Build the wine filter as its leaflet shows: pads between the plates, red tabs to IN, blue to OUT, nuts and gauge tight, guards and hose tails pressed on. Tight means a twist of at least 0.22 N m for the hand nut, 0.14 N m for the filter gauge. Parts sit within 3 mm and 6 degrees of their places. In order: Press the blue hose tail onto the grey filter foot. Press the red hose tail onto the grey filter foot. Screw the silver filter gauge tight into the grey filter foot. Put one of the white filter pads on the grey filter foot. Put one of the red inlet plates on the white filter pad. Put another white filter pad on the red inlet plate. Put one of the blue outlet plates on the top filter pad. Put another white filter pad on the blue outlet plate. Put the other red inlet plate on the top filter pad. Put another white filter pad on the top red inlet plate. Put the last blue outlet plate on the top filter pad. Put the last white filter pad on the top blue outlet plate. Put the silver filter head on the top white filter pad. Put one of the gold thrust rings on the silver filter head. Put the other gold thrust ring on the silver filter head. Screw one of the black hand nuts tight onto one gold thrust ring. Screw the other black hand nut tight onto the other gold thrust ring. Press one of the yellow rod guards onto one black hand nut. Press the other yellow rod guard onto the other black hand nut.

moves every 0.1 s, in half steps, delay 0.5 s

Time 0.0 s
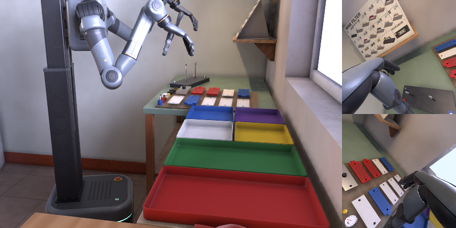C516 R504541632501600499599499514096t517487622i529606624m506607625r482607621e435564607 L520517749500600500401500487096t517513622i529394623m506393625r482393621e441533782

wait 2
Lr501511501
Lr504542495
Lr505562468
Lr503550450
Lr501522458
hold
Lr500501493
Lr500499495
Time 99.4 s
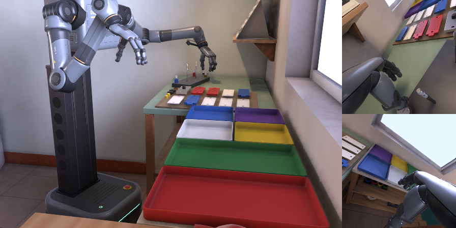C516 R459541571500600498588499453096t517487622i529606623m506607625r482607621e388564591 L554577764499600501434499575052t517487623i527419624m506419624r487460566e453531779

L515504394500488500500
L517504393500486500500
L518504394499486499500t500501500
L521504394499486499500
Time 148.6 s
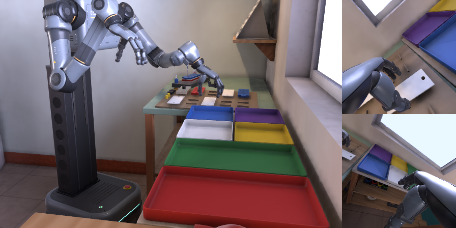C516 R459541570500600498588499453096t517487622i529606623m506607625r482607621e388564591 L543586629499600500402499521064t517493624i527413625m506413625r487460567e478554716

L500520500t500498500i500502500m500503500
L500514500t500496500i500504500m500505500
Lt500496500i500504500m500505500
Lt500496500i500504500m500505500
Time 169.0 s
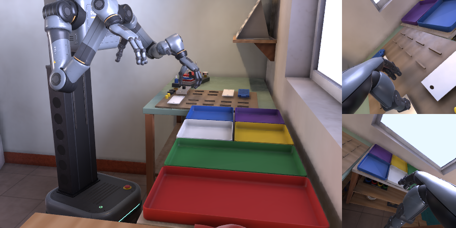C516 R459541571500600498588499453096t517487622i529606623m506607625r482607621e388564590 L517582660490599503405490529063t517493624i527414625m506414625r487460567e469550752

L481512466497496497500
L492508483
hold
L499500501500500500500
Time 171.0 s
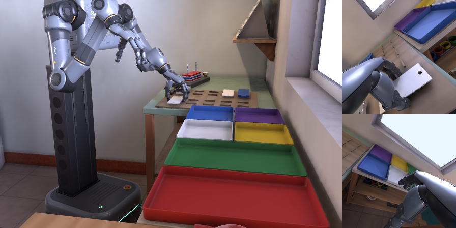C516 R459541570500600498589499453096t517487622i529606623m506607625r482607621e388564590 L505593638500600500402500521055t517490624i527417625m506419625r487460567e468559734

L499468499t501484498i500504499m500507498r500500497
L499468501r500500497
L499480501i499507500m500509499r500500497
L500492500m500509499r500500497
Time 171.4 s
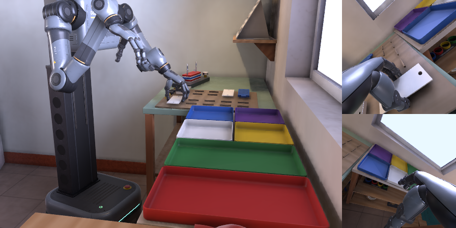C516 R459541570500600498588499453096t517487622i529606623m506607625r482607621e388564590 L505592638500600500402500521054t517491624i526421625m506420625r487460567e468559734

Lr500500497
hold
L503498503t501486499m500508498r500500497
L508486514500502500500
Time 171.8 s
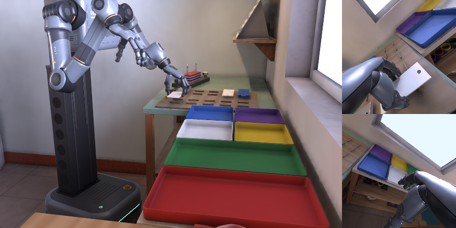C516 R459541570500600498588499453096t517487622i529606623m506607625r482607621e388564590 L505586638500600499402500521051t517488623i527420625m506420625r487459563e469559733

L518476530501504501500e511484529
L536480552501508501500r500499498e511474553
L552490569503514503500
L559498579503516503500
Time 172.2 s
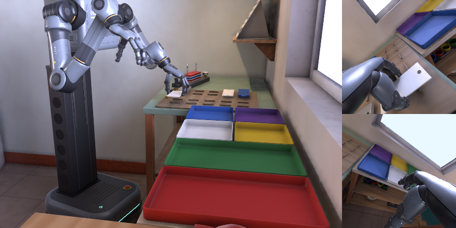C516 R459541570500600498588499453096t517487622i529606623m506607625r482607621e388564590 L505586638500600500402500521051t517488623i527421625m506421625r487459560e469559733

L562500582501516501500r500498499
L562502585501516501500
L559502585501516501500e491446575
L556498590501514501500
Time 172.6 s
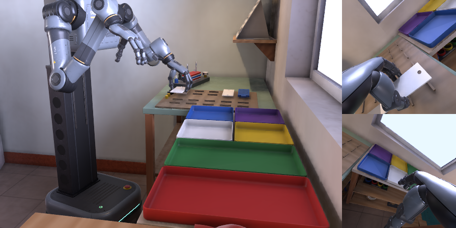C516 R459541570500600498589499453096t517487622i529606623m506607625r482607621e388564591 L512582648498600501404498527051t517489623i526421625m506421625r487459557e471554743

L551492595501510501500
L542484596500508500500
L530478596500508500500
L519472595501506499500
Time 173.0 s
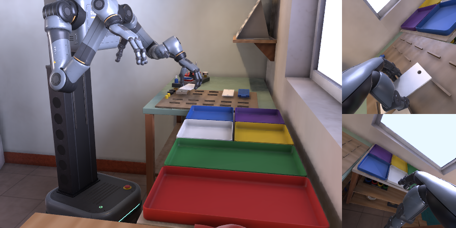C516 R459541570500600498589499453096t517487622i529606623m506607625r482607621e388564591 L525583666497600502408496539051t517489623i526421625m506421625r486457556e469544760

L513468595501504499500
L509464596
L506460599500502497500
L500458599
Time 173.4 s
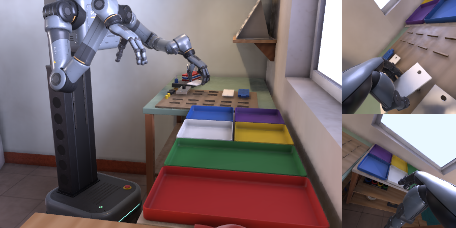C516 R459541570500600498589499453096t517487622i529606623m506607625r482607621e388564591 L535579690497600503411496546051t517489623i526421625m506421625r486457556e463531774

L496458598500502497500
L493458595
L491460597501500499500
L489462599501500499500
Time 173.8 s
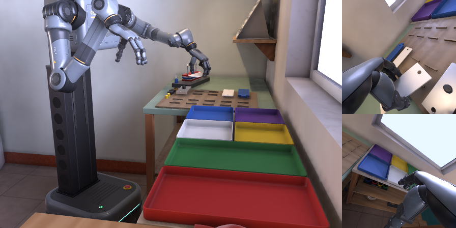C516 R459541570500600498589499453096t517487622i529606623m506607625r482607621e388564591 L536572708498600503412497548051t517489623i526421625m506421625r486457556e452518785

L486464599501500499500
L484472596500498497500e444522496
L484482590e449538490
L485498575500500500500
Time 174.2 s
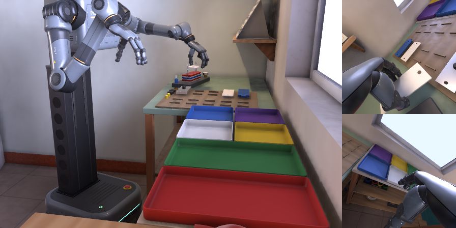C516 R459541570500600498588499453096t517487622i529606623m506607625r482607621e388564591 L535563729500600502413499549051t517489623i526421625m506421625r486457556e437514790

L489512558500500500500
L495524535
L497530517
L498524507
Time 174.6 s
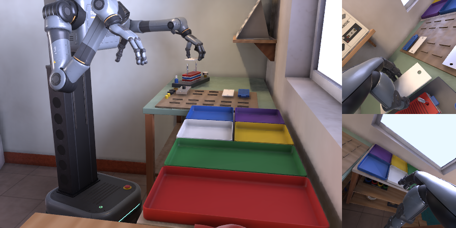C516 R459541570500600498589499453096t517487622i529606623m506607625r482607621e388564591 L531557749502600502412501548051t517489623i526421625m506421625r486457556e424518789

L500516503
L500506500
hold
hold
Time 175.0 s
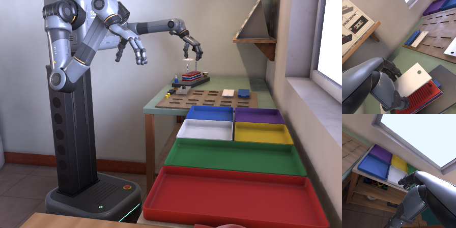C516 R459541571500600498589499453096t517487622i529606623m506607625r482607621e388564590 L530561758503600502413501548051t517489623i526421625m506421625r486457556e420520788

L499502499501502499500
L500504497
L500504497501500499500
L500504500
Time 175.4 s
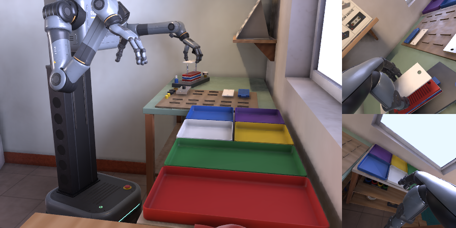C516 R459541570500600498588499453096t517487622i529606623m506607625r482607621e388564590 L530563758502600502412501548051t517489623i526421625m506421625r486457556e420520788

L499506501
L499506501
L500508500
L500510500
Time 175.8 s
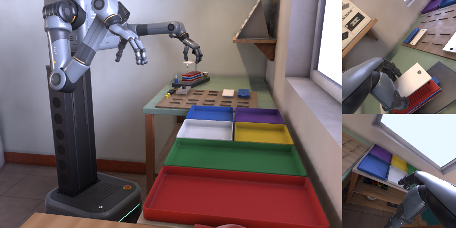C516 R459541570500600498588499453096t517487622i529606623m506607625r482607621e388564590 L530564758503600503413502549051t517489623i526421625m506421625r486457556e420521788

L499508499
hold
hold
hold
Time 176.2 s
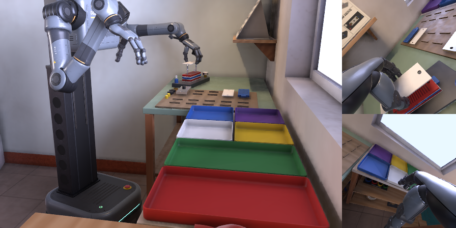C516 R459541570500600498588499453096t517487622i529606623m506607625r482607621e388564590 L530565758503600503413502549051t517489623i526421625m506421625r486457556e420521788

L501518501t500485499i500506499
L501538501
L500550500
L499550499
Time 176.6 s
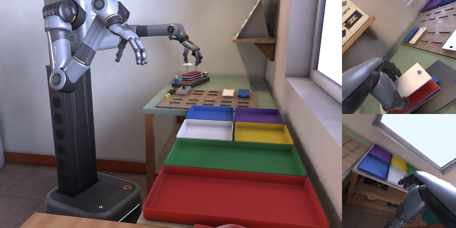C516 R459541570500600498588499453096t517487622i529606623m506607625r482607621e388564590 L530566758503600503413502549051t517489623i526421625m506421625r486457556e420521787

L499538499
L499526499501500501500t501489500i500504500m500506499
L500516500t500496500i500501500m500502500
L500510500t500501500i500499500m500499500
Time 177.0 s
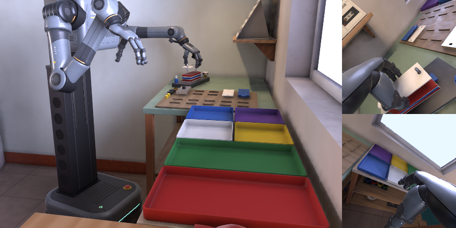C516 R459541570500600498588499453096t517487622i529606623m506607625r482607621e388564590 L530575758503600503413501549051t516489624i526421625m506421625r486457556e420523787

L500506500t500501500i500499500m500499500
Lt500502500i500498500m500498500
Lt500502500i500498500m500498500
Lt500505500i501494500m500493500r500501502
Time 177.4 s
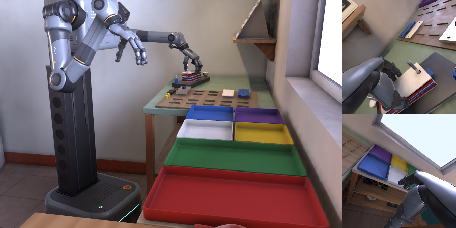C516 R459541570500600498588499453096t517487622i529606623m506607625r482607621e388564590 L530580758503600503413501549052t516489624i527420625m506421625r486457556e420525786

Lt500507500i501491500m500490500r500502506
Lt501505500r500503506
Lr500502506
L499498499r500501505
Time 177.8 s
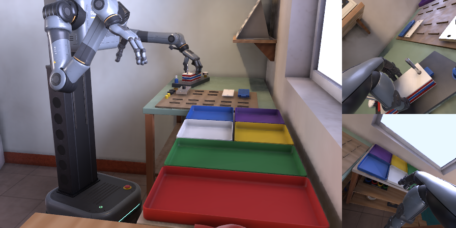C516 R459541570500600498588499453096t517487622i529606623m506607625r482607621e388564590 L530581758503600503413501549057t516492624i527418625m506419625r486457556e420525786

L499486499
L504472496r500500502
L516470482500498500500
L529474467500496500500
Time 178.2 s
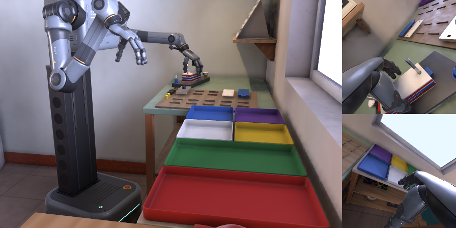C516 R459541570500600498588499453096t517487622i529606623m506607625r482607621e388564590 L530581758503600503413501549072t517497624i528410625m506409625r487460563e420525786

L545480446500494500500
L560484429499494501500
L566492421499494501500
L567498420499492499500
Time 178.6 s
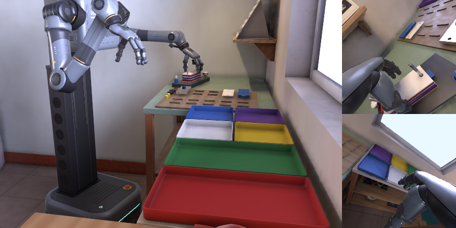C516 R459541571500600498589499453096t517487622i529606623m506607625r482607621e388564590 L531576756503600503412501548072t517498624i528410625m506409625r487460566e422525786

L564502417499492499500
L563502412499492501500t500498500i500503500m500502500
L562504411499492501500t500496500i500504500m500504500
L560508412499490499500
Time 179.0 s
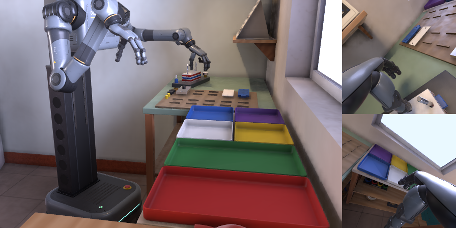C516 R459541570500600498588499453096t517487622i529606623m506607625r482607621e388564590 L544573740501600503410500544072t517498624i528409625m506409625r487460566e436526786

L560508412499490499500t500497500m500501499
L560510412497492500500t500499500m500501500
L559510411499492499500t500497500i500502500m500502500
L557510409499492499500t500493500i500504500m500505500r500499498
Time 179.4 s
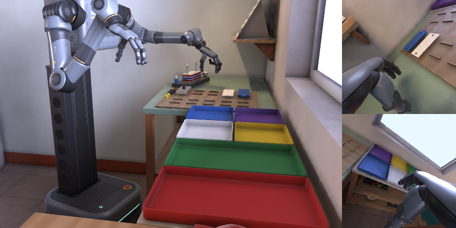C516 R459541571500600498588499453096t517487622i529606623m506607625r482607621e388564590 L556573724500600502408499539068t517496624i527412625m506411625r487460566e456530779

L557510407497490500500t499500500i500499500m500500499r500500501
L558512404497490500500t500502500i500498500m500499500r500500501
L556516408499490499500m500498500
L556520414499492499500
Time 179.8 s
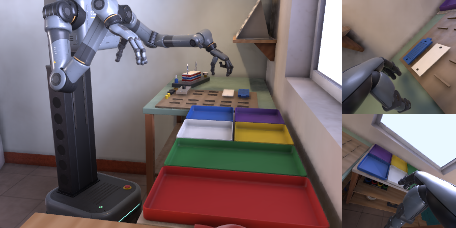C516 R459541571500600498588499453096t517487622i529606623m506607625r482607621e388564590 L570575705500600502405499532064t517493624i527414625m506413625r487460566e472535765

L548524426499494499500
L538526442499496499500
L524530458499496499500
L515528472
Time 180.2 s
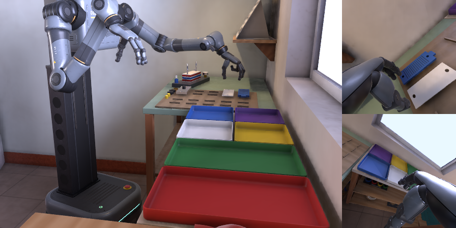C516 R459541570500600498588499453096t517487622i529606623m506607625r482607621e388564590 L583578686499600500403499525063t517492624i527413625m506414625r487460567e485539746

L505520485
hold
hold
hold
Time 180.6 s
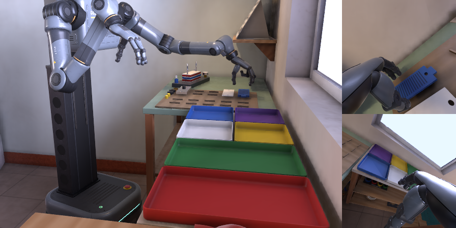C516 R459541570500600498588499453096t517487622i529606623m506607625r482607621e388564590 L591583673499600500402499521063t517493624i527413625m506413624r487460567e492538730

L499510501
L500520503
L500526503
L499524501
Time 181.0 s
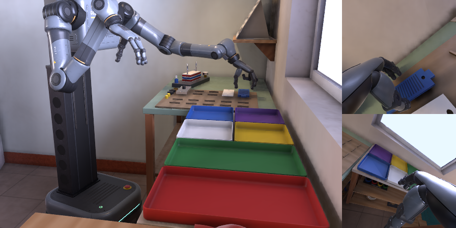C516 R459541570500600498588499453096t517487622i529606623m506607625r482607621e388564590 L592585671500600500402500520063t517493624i527413625m506413624r487460567e492539728

L497522500
L499518499t500498500i500503500m500503500
L500512500t500496500i500505500m500505500
L500506500t500496500m500505500
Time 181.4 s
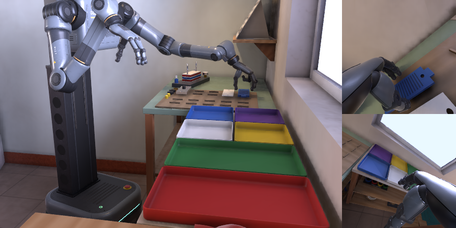C516 R459541570500600498588499453096t517487622i529606623m506607625r482607621e388564590 L592589672500600500402500520063t517493624i527413625m506413624r487460567e491540727

Lt500496500i500505500m500505500
Lt500496500i500505500m500505500
Lt500501500i500505500m500499500
L500496500t500493500i500502500m500502500r500500499
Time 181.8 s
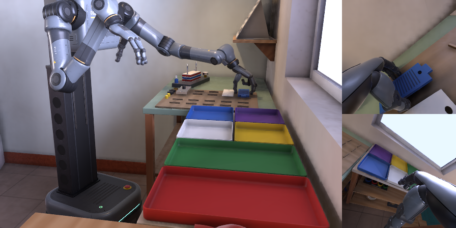C516 R459541570500600498589499453096t517487622i529606623m506607625r482607621e388564590 L592592672500600500402500521059t517491624i527416625m506416625r487460567e491540726

L500486500t501484498i500505499m500506498r500500497
L501474501t501477497i499509499m500510498
L501466501r500500497
L500466500t501479497i499512499m500512498r500500497
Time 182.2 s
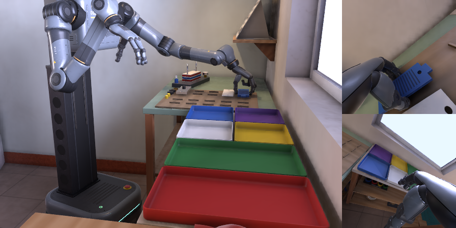C516 R459541570500600498588499453096t517487622i529606623m506607625r482607621e388564590 L592593672500600500402500521054t517490624i527420625m506420625r487460567e491541726

L499478499r500500497
Lr500500497
hold
Lt502478496r500499497
